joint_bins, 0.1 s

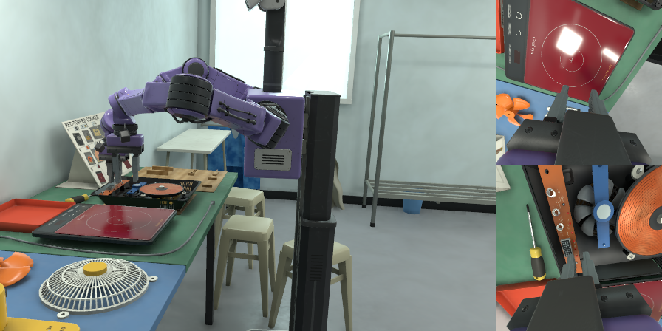R joints 123 -10 12 70 10 -61 130, 595 -103 86, 1 0 -100, -100 8 -1, 16. L joints 120 52 63 112 -45 -97 -2, 465 206 179, 0 0 -100, -100 -7 0, 41. Torso joints 734. Base. Camera 108 1468 510, 1 -98 -22, -100 -1 4

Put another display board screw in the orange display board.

135 141 130 146 113 137 101 48 128 128 128 128 127 128 128 110 129 128 128 128
